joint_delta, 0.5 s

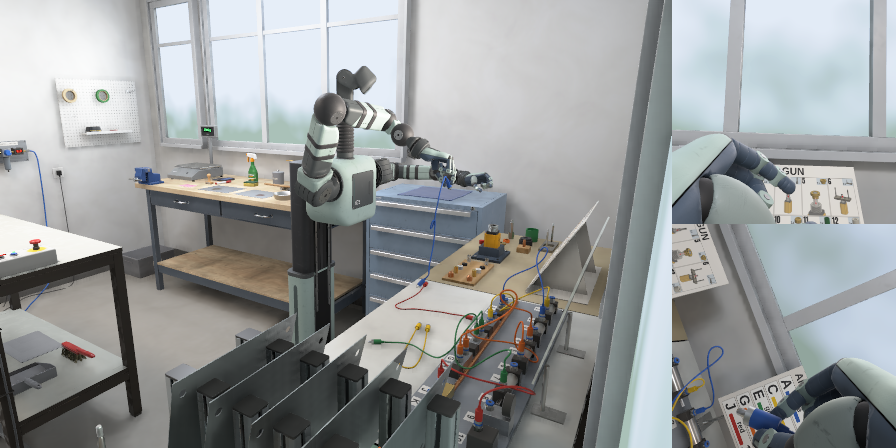R joints 154 24 70 121 69 3 -14, 472 -79 403, 35 -16 -92, 91 29 30, 1, tips 15 31 104, 14 51 105, 5 38 53, -8 36 47. L joints 108 115 73 121 9 -13 -45, 448 383 316, 55 -72 -41, -82 -36 -45, 16, tips 13 -19 104, 13 -60 105, 5 -36 62, -8 -33 56. Torso joints 787. Base. Camera 983 -1405 632, -55 80 -25, 82 57 -1

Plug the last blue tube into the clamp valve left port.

R500500500500500500500499t500515494i501485495m500500500r500500500 L500500500500500500500501t500500500i500500500m500500500r500500500 B500500500
